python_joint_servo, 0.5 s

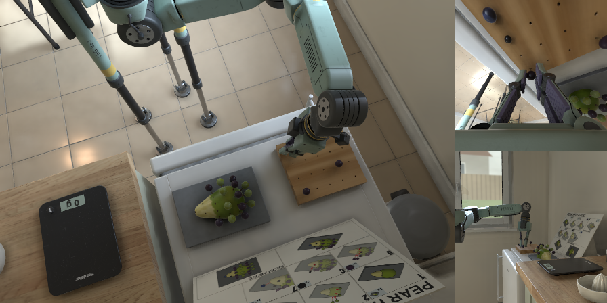R joints -64 101 84 91 65 100 -72, 699 122 911, -19 -17 -97, 66 -75 0, 16. Torso joints 620. Base. Camera 861 -132 1699, -30 14 -94, 59 81 -6
arm.servo_j([-1.112, 1.757, 1.474, 1.583, 1.135, 1.753, -1.249])
arm.gripper.move(0.016)
torso.move(0.620)
base.move(0.000, 0.000, 0.000)

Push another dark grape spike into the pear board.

arm.servo_j([-1.109, 1.791, 1.442, 1.571, 1.104, 1.779, -1.253])
arm.gripper.move(0.012)
